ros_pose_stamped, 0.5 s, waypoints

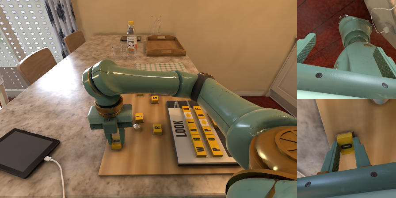R 430 -197 38, 0 0 -100, -64 -77 0, 26. L 320 189 315, 0 0 -100, 0 -100 0, 110. Base. Head -45 36. Camera 155 -62 404, 57 -57 -59, -71 -71 0
right_pose: {position: {x: 0.4303, y: -0.1966, z: 0.0382}, orientation: {x: -0.940, y: 0.341, z: 0.000, w: 0.002}}
right_gripper: {position: 0.0259}
left_pose: {position: {x: 0.3204, y: 0.1890, z: 0.3146}, orientation: {x: -1.000, y: 0.000, z: 0.001, w: 0.001}}
left_gripper: {position: 0.1100}
base: {forward: 0.0000, left: 0.0000, turn_left: 0.000}
head: {pan: -0.785, tilt: 0.628}

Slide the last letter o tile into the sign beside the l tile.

right_pose: {position: {x: 0.4101, y: -0.2765, z: 0.0864}, orientation: {x: -0.938, y: 0.348, z: -0.001, w: 0.003}}
right_gripper: {position: 0.0000}
left_pose: {position: {x: 0.3202, y: 0.1888, z: 0.3148}, orientation: {x: -1.000, y: 0.000, z: 0.001, w: 0.001}}
base: {forward: 0.0002, left: -0.0001, turn_left: 0.000}
